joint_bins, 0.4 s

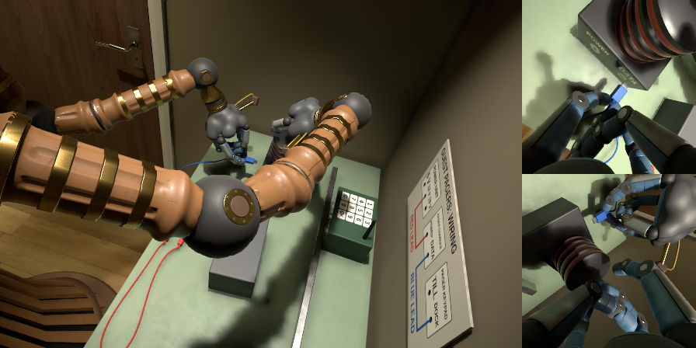R joints 28 60 -73 59 97 -69 -50, 836 -40 208, 1 69 -72, 36 67 65, 0, tips 0 35 115, 22 0 179, 0 -7 139, -22 0 179. L joints -36 19 31 90 8 -86 141, 738 21 82, 32 -34 -89, 63 -62 46, 0, tips 0 -34 114, 10 2 177, 0 8 140, -10 2 177. Torso joints 510. Base. Camera 317 -643 832, 42 55 -72, 86 -49 13

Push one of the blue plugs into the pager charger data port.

127 125 129 124 127 129 124 0 128 128 126 128 128 128 128 128 128 128 128 128 129 129 128 109 128 146 125 0 128 128 128 128 128 128 128 128 128 128 128 128 128 128 128 128
